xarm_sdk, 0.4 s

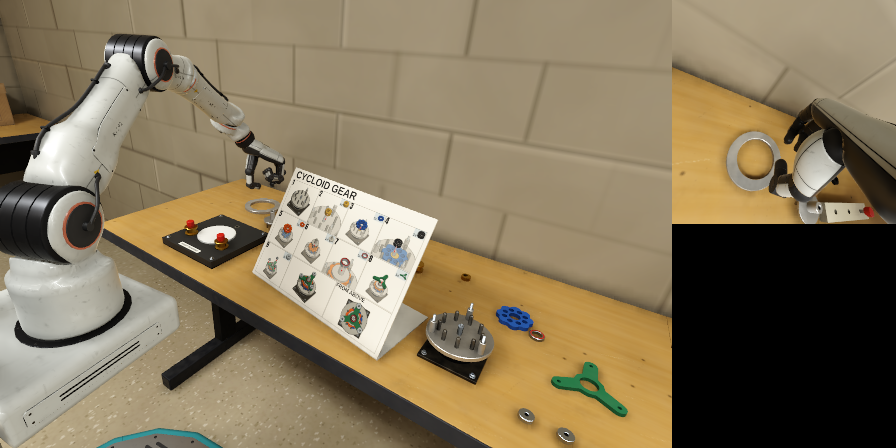R 817 159 82, -1 -1 -100, 90 -44 -1, 19, tips 24 37 154, 24 93 156, 9 62 105, -14 57 93, -30 55 84. Base. Camera -213 -624 565, 81 39 -43, 46 -89 5
arm.set_servo_cartesian([816.9, 159.0, 81.9, -179.4, 0.6, 63.6])
arm.set_gripper_position(117)
arm.move_thumb(23.7, 37.4, 154.5)
arm.move_index(24.3, 93.4, 156.3)
arm.move_middle(8.9, 61.5, 105.1)
arm.move_ring(-13.9, 57.0, 93.0)
arm.move_little(-29.9, 55.3, 83.8)
base.move(0.0, 0.0, 0.0)

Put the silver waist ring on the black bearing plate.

arm.set_servo_cartesian([863.5, 155.1, 52.8, -180.0, 0.2, 64.8])
arm.set_gripper_position(115)
arm.move_thumb(24.1, 38.6, 154.3)
arm.move_index(24.1, 94.5, 156.4)
arm.move_middle(8.8, 61.8, 105.1)
arm.move_ring(-13.9, 57.0, 94.3)
arm.move_little(-29.9, 55.3, 84.1)
